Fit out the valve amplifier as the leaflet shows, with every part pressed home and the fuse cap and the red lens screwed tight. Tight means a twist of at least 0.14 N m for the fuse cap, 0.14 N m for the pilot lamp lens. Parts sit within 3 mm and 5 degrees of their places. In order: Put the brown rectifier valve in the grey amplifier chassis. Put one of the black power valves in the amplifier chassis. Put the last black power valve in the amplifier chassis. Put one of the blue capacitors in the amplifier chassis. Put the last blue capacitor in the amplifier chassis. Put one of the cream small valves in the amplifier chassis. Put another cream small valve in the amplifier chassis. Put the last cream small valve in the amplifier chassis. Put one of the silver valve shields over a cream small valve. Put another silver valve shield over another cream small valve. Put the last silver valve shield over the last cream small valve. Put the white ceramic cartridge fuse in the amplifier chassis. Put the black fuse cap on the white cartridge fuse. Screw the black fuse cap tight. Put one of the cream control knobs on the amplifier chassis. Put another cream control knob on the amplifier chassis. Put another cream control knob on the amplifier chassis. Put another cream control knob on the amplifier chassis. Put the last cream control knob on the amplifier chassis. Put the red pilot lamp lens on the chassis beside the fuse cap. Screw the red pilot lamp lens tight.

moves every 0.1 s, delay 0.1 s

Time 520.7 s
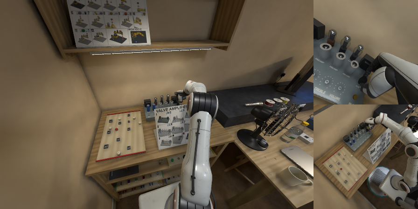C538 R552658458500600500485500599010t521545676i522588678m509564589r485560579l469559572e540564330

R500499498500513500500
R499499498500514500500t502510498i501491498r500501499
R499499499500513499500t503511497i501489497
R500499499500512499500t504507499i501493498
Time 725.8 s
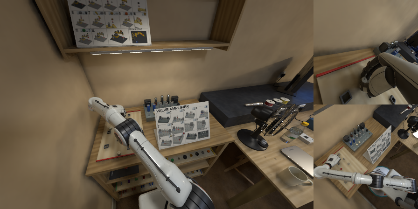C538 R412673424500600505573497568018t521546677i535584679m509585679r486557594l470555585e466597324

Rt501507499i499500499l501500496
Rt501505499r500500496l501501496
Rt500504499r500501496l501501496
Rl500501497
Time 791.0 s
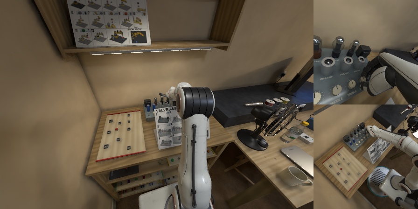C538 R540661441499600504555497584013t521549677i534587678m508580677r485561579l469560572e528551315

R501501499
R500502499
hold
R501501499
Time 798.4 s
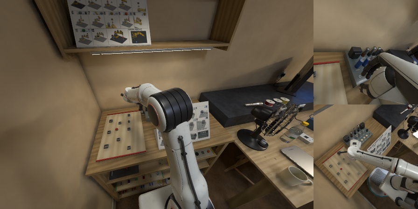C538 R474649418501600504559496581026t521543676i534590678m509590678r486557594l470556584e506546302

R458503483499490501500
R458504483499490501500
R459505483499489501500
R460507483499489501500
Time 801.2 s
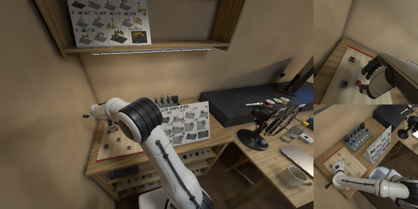C538 R413663393501600500508500600036t521535678i533601681m508583672r486557594l470556584e487553300

Rt501460497i493539495m502488446
Rt501473495i493521494m501499466
Rm500500484
Rm500498493
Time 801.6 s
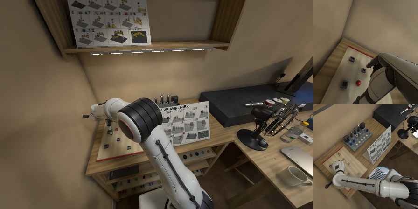C538 R413663393501600500508500600094t522488676i523643678m509564610r486557594l470556584e487553300

Rt500498500i499506498
Rt499504501i499502499
Rt500514502i500496500
Rt500516501i500489500
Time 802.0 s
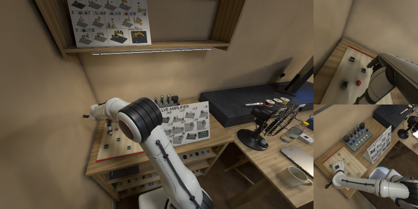C538 R413663393501600500508500600093t521487676i521642678m509561606r486557594l470556584e487553300

R501501500t500513500i500493499
R501502500t500511500i500495498
R502504499t500513500i500494499
R502504499t500513500i500489500
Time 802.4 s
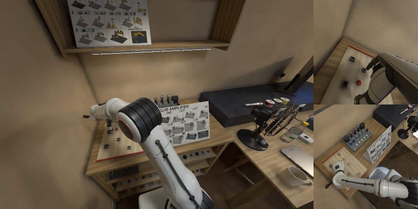C538 R413664393501600500508500600069t522505677i522631678m509561606r486557594l470556584e487553300

R501505499t500511500i500488500
R501505500t500510500i500488500
R501505499t500510500i500488500
R501505499t500509500i500488500
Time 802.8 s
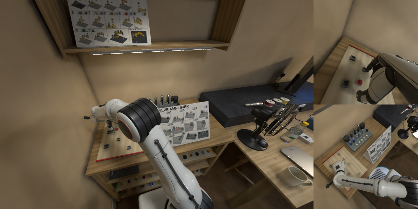C538 R413667393501600500508500600047t522520677i522616678m509561606r486557594l470556584e486554301

R501505499t500509500i500488500
R501505500t500509500i500488500
R501504500t500509500i500489500
R501504500t500503500i500495500
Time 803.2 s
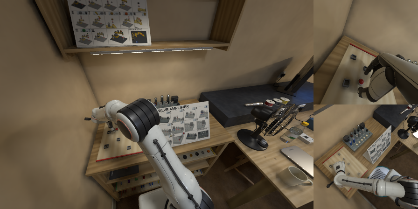C538 R413669393501600500508500600028t521531677i522601678m509561605r486557594l470556584e485555302

Rt500503500i500496500
R501501499t500499500i500499500
Rt500505499i500493499m500501499r500500499l500500499
Rt500503500i499499500m500501500r500501500l500500501
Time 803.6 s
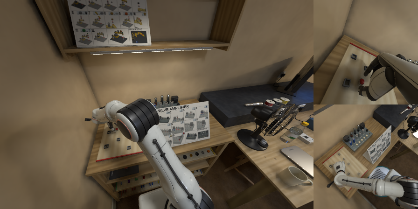C538 R413671393501600500508500600023t521534677i522596678m509561605r486557594l470556584e485555302

Rt500505499i500495499r500500499l500500499
Rt500500501i500502500m500500501r500500501l500500501
Ri500501500
hold
Ri499501500
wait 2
R501500500
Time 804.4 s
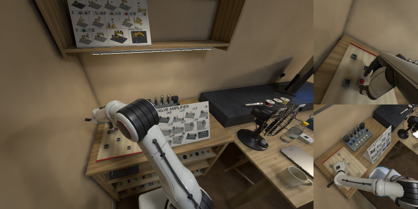C538 R413671393501600500508500600020t521537677i522595678m509562606r486557594l470556585e485555302

R501503500
R501504500
R501504499
R501502499
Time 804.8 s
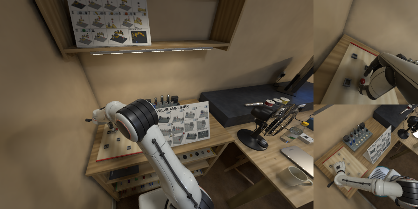C538 R413672394501600500508500600020t521537677i522595678m509562606r486557594l470556585e484556303

R501502499
R501501500
R501501500
hold
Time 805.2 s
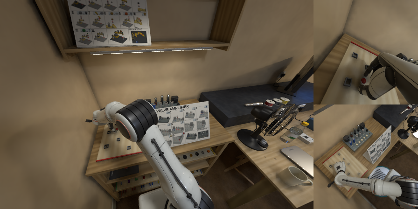C538 R413674394501600500508500600020t521537677i522595678m509562606r486557594l470556585e484557303

R501501499t500501499
hold
R501499499
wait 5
Rt500502500i500498500
Rt500504500i500496500
hold
R501499500t500503500i500496500
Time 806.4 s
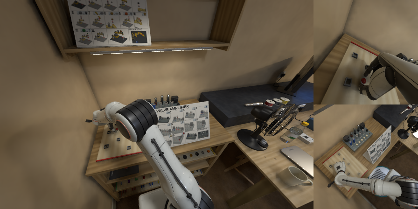C538 R413674394501600500508500600017t522540676i522594678m509562605r486557594l470556585e484557303

Rt500503500i500496500
Ri500495500
Rt499503500i500495500
Rt499503500i500495500
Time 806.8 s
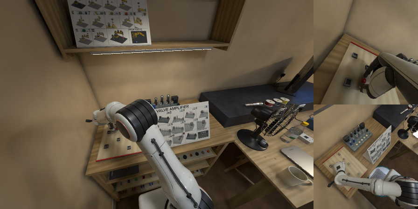C538 R413674394500600500508500600011t522544676i522589678m509562605r486557594l470556585e484557303

Rt500500499i500498499r500500499
Rt501504499i501495498m500500498r500500497l501500498
Rt501505499i501494498m500499495r500500496l501500496
Rt501506499i501495499r500500496
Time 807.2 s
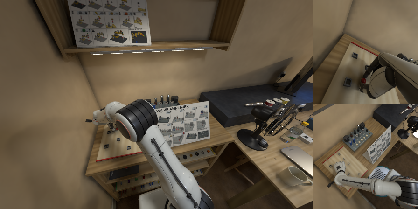C538 R413674394501600500508500600010t521543676i522586678m509562605r486557593l470556585e484557303

Rm500500495r500500496l501501496
Rm500500495r500500496l501501496
Rr500501496
Rm500500496r500501496l500500497
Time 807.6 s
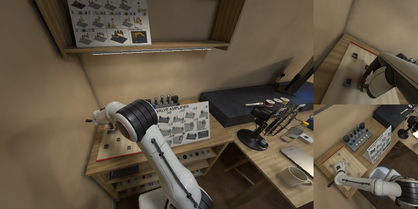C538 R413674394501600500508500600008t521544676i522586678m509562599r486557588l471556579e484557303

Rm500500496r500501496l500501497
hold
R501498499m500501497r500502498l500501498
R501497499
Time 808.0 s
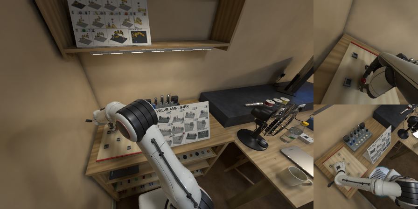C538 R413674394501600500508500600008t521544676i522586678m509562594r486558583l470557575e484557303

hold
R501497500t501506499i500495499r499501499l500501499
R501496500
R501495500
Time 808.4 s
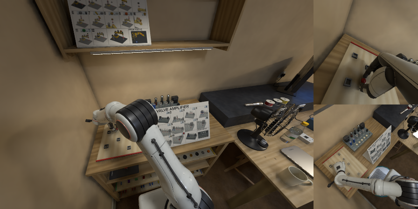C538 R413673394501600500508500600009t521544676i522586678m509563592r486559582l469558574e484556303

Rt501507498i501493498m500500499
R501498499
Rt500503500
Rt499501500l501500500
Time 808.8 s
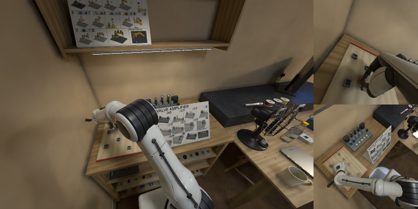C538 R413672394500600500508500600003t522549675i523583677m509563591r485560582l469559574e484556303

Rt499499500i500499500m500500502r500500501l501499502
Rt499500500i500499500m500500504r500499503l501499503
Rt500501500
Rm500500503l500499502
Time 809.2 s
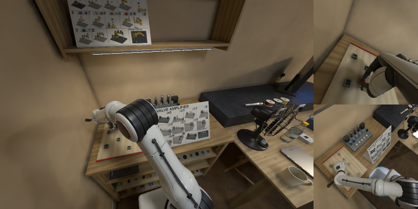C538 R413672394500600500508500600003t522548676i523583677m510563594r486559584l470558576e484556303

Ri500498500r500500501
hold
R502498499i500499500
R502494499
R502490500t500499500i500501500r500500499
R501488500t500497500i500504500m500500501r500500501
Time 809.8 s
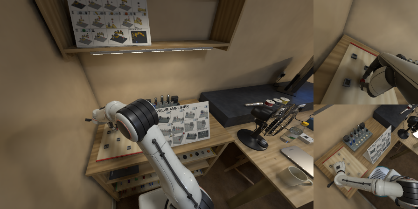C538 R413671393501600500508500600003t522549676i523582678m510563596r486559585l469557577e485556302

R501489499t500493500i499509500m500499504r500500503l500500502
R500493499m499498505r500499506l501498504
Rm499498505r500499506l501498504
Rm499500503r500498504l501499504
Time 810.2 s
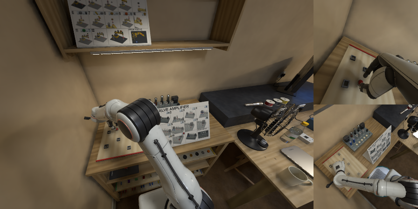C538 R413667394500600500508500600011t522543676i522590678m509562600r486558588l469556579e486554301

Rt500499501m500500503r500500503
Ri499502501r500500502
Rt500492502i499510502m500500502l500500501
Rt499475503i498529503
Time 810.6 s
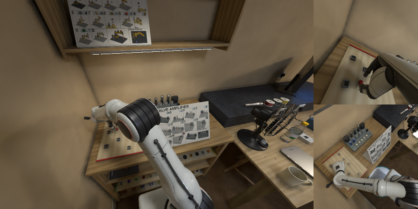C538 R413667394501600500508500600015t521541677i521593679m509561604r486557593l470555583e486555301

Rt500459502i499540501m500501501
Rt500457498i500540497m500501501
Rt501468495i502527495l500500501
Rt500483496i501515496
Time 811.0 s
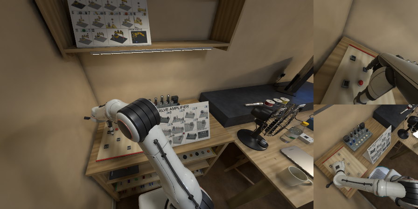C538 R413667394501600500508500600083t521496678i520639679m509562605r486557594l470555584e486555301

hold
hold
Rt500508501i500497501
Rt500511501i500491502
Rt500513501i500489502
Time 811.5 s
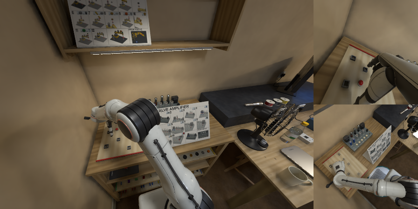C538 R413667394501600500508500600097t521486676i521648676m509562605r486557594l470555585e486555301

Rt500512500i500490501
Rt500512500i500489500
Rt500512500i500489500
Rt500513500i500490500
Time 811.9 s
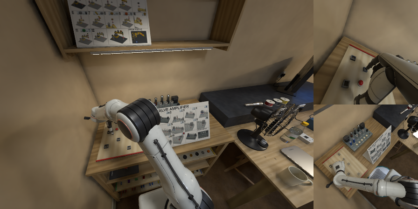C538 R413667394501600500508500600073t521504677i521633678m509562605r486557594l470555585e486555301

Rt500512500i500489500
Rt500510499i500489500
Rt500508494i500489499
Rt500509487i500489490
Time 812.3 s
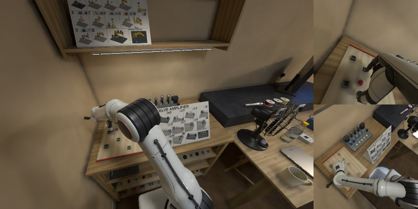C538 R413667394501600500508500600051t521518676i521619678m509562605r486557594l470555585e486555301

Rt501508485i501488482
Rt500503492i502489481
Rt501505490i502490488
Rt502508493i501497496
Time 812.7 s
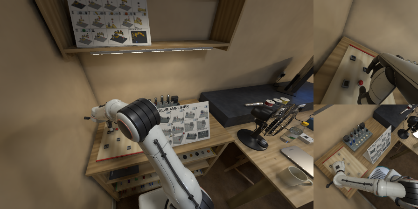C538 R413667394501600500508500600032t522529662i523602661m509562605r486557594l470555585e486555301

Rt501505494i500497499
R501500499
Ri500498500
R502501500t500501500
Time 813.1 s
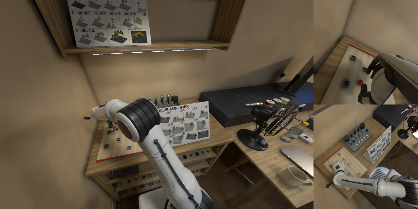C538 R413668394500600500508500600024t523535655i524597656m509562605r486557594l470555585e486555301

R502501500t500502500
R501501500t501503500
R501501499
hold
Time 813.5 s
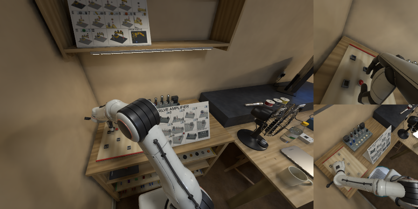C538 R413668394501600500508500600022t523536655i524596657m509562605r486557594l470555585e486555302

R501500499
hold
R501500499
hold
hold
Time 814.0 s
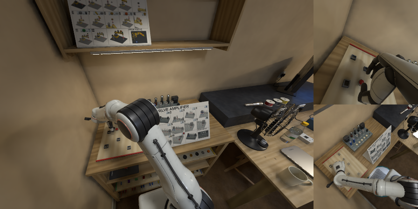C538 R413669394500600500508500600020t524537655i524596657m509562605r486557594l470555585e485555302

R501499500
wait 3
R501499499
R501501499500501500500
R501503499
R502505499500501500500
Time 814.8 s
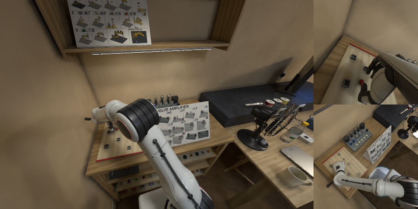C538 R413670394501600500509500600020t524537655i524596657m509562605r486557594l470555585e485555302

R502505499500502500500
R502505499
R501504499
R502504499500501501500
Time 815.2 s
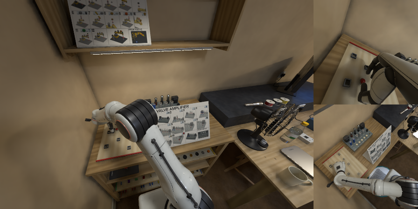C538 R413673393501600500511500599020t524537655i524596657m509562605r486557594l470555585e484556303

R502504499500502501500
R502505499501502500500
R501505499
R501505499
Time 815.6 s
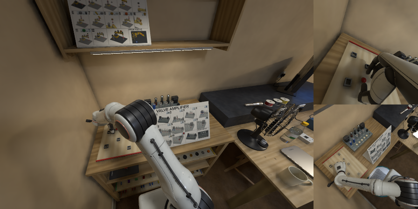C538 R414675393500600500513500599020t524537655i524596657m509562605r486557594l470555585e483557303

R501504500
R501505499
R501504499
R501503499
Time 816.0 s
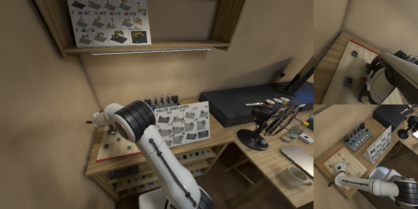C538 R414678393501600500513499599020t524537655i524596657m509562605r486557594l470555585e482558304

R501501500
R501501500
R501501500
R502501499
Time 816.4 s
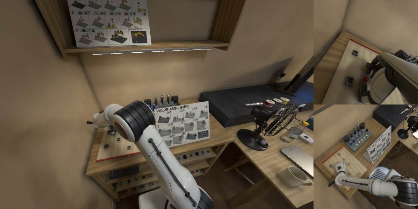C538 R414679393500600501513499599020t524537655i524596657m509562605r486557594l470555585e482559304

R502501499
R501501500
R501502500
R501502499
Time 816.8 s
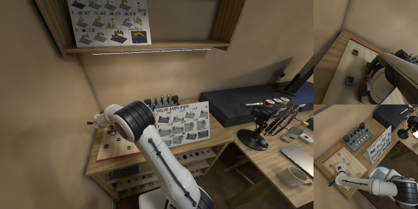C538 R414680394500600501513499599020t524537655i524596656m509562605r486557594l470555585e482559304

R501499499
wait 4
Ri500501500
Rt500502500i500498500
Rt500504500i500495500
R501499500t500504500
Rt500503500i500495500
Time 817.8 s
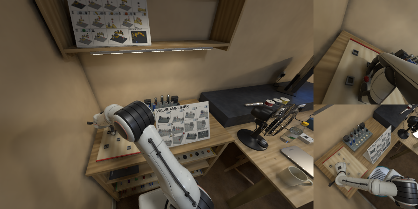C538 R414680393500600501513499599018t524539655i524594656m509562605r486557594l470555585e482559304

Rt500502500i500495500
Rt500502500
Rt500502500i501495500
Rt500503500i501495500
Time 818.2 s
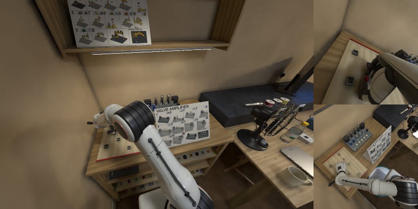C538 R414680394500600501513499599011t524543655i525588656m509562605r486557594l470555585e482559304

Rt500500499i500499499
R501500499t500502498i500498498m500500497r500500497l501501497
Rt500503498i500497498m500499495r500500496l501501496
Rt501505499i501496499r500500496
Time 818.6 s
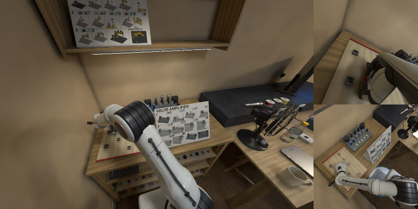C538 R414680394500600501513499599010t524543654i525587656m509562605r486557593l470555584e481559304

R501500499m500500495r500500496l501501496
Rm500500495r500500496
Ri500496499r500501496l501501497
Rm500500496r500501496l500501497
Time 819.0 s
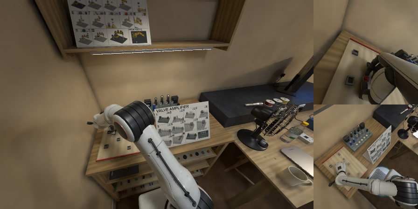C538 R414680394500600501513499599009t525544654i526586656m509561599r486557588l470557579e481559304

Rm500500496r500501496l500500497
Rm500500496r500501496l500500497
Rm500501496r500501496l500501497
hold
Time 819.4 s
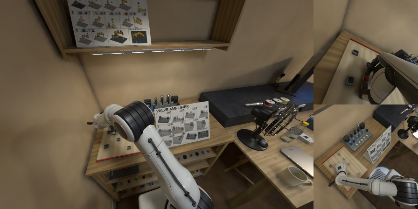C538 R414680394500600501513499599009t525544654i525586656m509561593r486558583l470557575e481559304

Rm500502498r499502498l500501498
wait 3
R501499500
R501497500
R502496500
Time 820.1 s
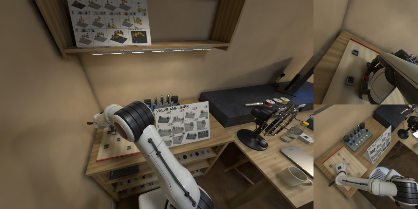C538 R414680394500600501513499599010t525544654i525586656m509563589r485560580l469559572e481559304

R502495499
R501495499
hold
hold
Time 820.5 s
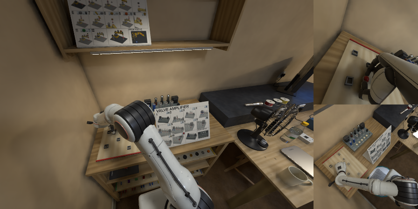C538 R414678393500600501513499599010t525544655i525586656m509563589r485560580l469559572e482559304

hold
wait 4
R502495499
R503490500
R506483501500501500500
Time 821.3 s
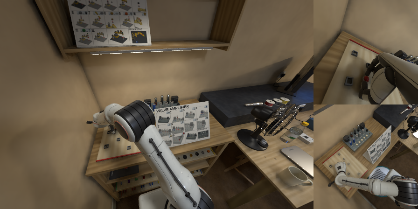C538 R414677393500600501513499599010t525544655i525586656m509563589r485560580l469559572e482558304

R510479503500502500500
R518480507500505500500
R526483511500508500500
R531486513500509500500
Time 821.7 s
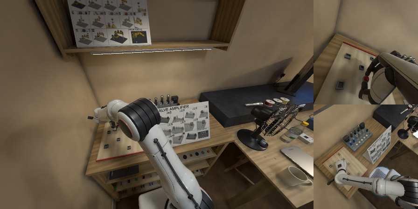C538 R420669396500600501519499598010t525544655i525586656m509564589r485560580l469559572e486555302

R534485514500510500500
R535486514500510500500
R535486514500511500500
R535487514500511499500
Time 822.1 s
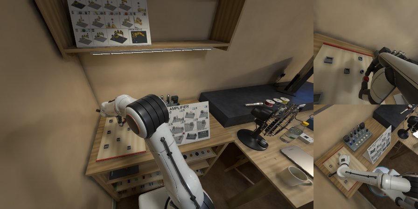C538 R434663402500600501533499594010t525544655i525586656m509564589r485560580l469559572e492552303

R534487514500510499500
R534489514500510499500
R535492514500510499500
R534494514500509500500
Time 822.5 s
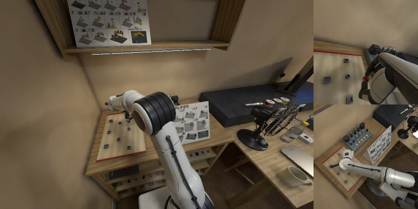C538 R448659409500600500548500588010t525544655i525586656m509564589r485560580l469559572e496550304

R535494514500509500500
R536493514500509499500
R536493514500509499500
R536493514500509499500
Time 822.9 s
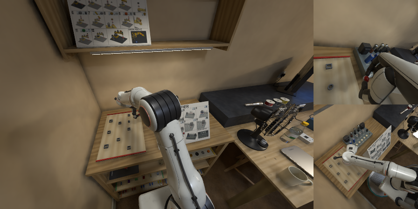C538 R463657415500600500559500581010t525544655i525586656m509564589r485560580l469559572e500550306

R536493515501509499500
R536495514501508499500
R537496513500506500500
R537497511500504500500
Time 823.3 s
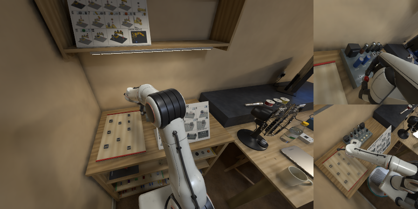C538 R479654421500600500569500573010t525544655i525586656m509564589r485560580l469559572e504550309

R537498510
R537499510
R537499510
R537499509
